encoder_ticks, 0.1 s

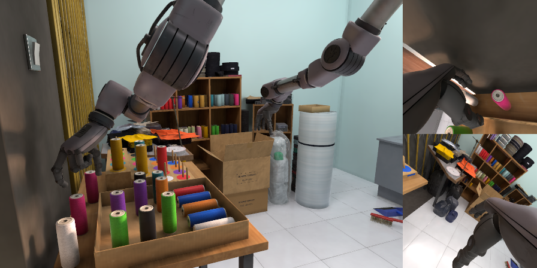R joints 27 -14 48 -22 -40 15, 624 -129 184, 0 0 -100, 100 0 0, 96, tips 15 -12 123, 26 105 124, 5 106 125, -16 106 122, -40 102 103. L joints -6 31 78 -1 -89 119, 290 604 182, 2 0 -100, 50 -87 1, 75, tips 15 -2 124, 25 -91 125, 5 -92 125, -11 -40 66, -27 -38 59. Torso joints 732. Base. Camera -416 502 420, 93 -30 -20, -31 -95 -2
2358,1889,2593,1801,1594,2214,96,15,-12,123,26,105,124,5,106,125,-16,106,122,-40,102,103,1976,2405,2930,2038,1040,3402,75,15,-2,124,25,-91,125,5,-92,125,-11,-40,66,-27,-38,59,732,0,0,2048

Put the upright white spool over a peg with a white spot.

2358,1888,2593,1800,1594,2215,96,15,-12,123,26,105,124,5,106,125,-16,106,122,-40,102,103,1967,2422,2901,2089,1016,3480,75,15,-1,124,25,-91,125,5,-92,125,-11,-40,66,-27,-38,59,732,0,0,2048
